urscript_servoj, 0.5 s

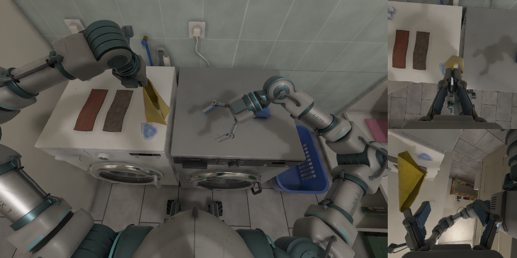R joints 94 49 -67 113 -45 66 -56, 394 -44 1089, -24 80 -55, -90 -39 -18, 92. L joints 143 41 -105 105 103 -86 63, 511 181 1160, 45 4 -89, 4 -100 -2, 3. Torso joints 273. Base. Head 2 61. Camera 120 2 1558, 49 1 -87, 3 -100 0
servoj([1.6335, 0.8629, -1.1748, 1.9775, -0.7925, 1.1552, -0.9810]) # right
rq_move(11) # right
servoj([2.4906, 0.7197, -1.8303, 1.8350, 1.7922, -1.5089, 1.0977]) # left
rq_move(247) # left
set_torso([0.273])
set_base([0.000, 0.000, 0.0000])
set_head([0.0303, 1.0584])

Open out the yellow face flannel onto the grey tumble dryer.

servoj([1.4443, 0.8530, -1.2109, 1.9225, -0.8200, 0.9280, -0.9894]) # right
servoj([2.5090, 0.6758, -1.8225, 1.8930, 1.7559, -1.5034, 1.2845]) # left
rq_move(241) # left
